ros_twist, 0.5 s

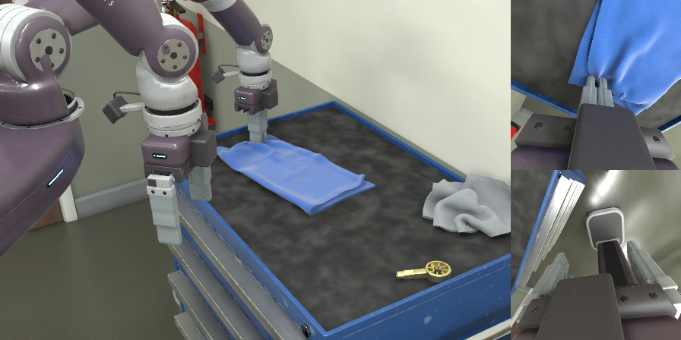R 344 64 225, 0 0 -100, 0 -100 0, 94. L 241 672 20, -1 -3 -100, -31 -95 3, 5. Camera 685 -619 708, -29 82 -49, 95 30 -6

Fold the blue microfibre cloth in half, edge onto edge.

right_twist: {linear: {x: 0.000, y: 0.000, z: 0.000}, angular: {x: 0.00, y: 0.00, z: 0.00}}
right_gripper: {position: 0.094}
left_twist: {linear: {x: -0.003, y: -0.006, z: 0.006}, angular: {x: 0.00, y: 0.00, z: 0.00}}
left_gripper: {position: 0.007}
